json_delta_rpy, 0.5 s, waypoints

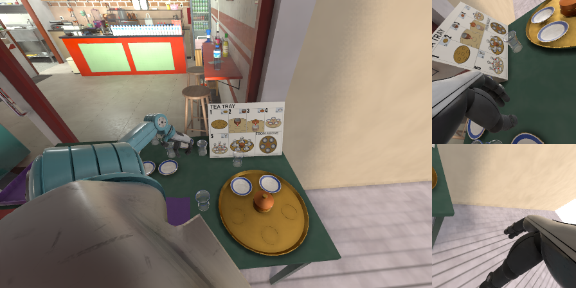R 383 -277 211, 0 0 -100, 100 0 0, 96, tips 15 -12 123, 21 106 124, 4 106 125. L 294 597 115, -14 0 -99, -99 5 14, 29, tips 15 -25 124, 21 -69 125, 4 -69 125. Base. Head 52 42. Camera 84 66 673, 46 59 -67, 79 -62 0

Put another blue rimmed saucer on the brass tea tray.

{"right": {"position": {"x": 0.1, "y": 0.0, "z": 0.0}}, "left": {"position": {"x": -31.7, "y": 54.5, "z": -63.8}, "rotation": {"roll": 0.1, "pitch": 0.3, "yaw": 1.1}, "grip": 0.31, "thumb": {"thumb_x": 0.0, "thumb_y": -0.5, "thumb_z": -0.2}, "index": {"index_x": 0.0, "index_y": -0.1, "index_z": 0.0}, "middle": {"middle_x": 0.0, "middle_y": 0.1, "middle_z": 0.0}}}
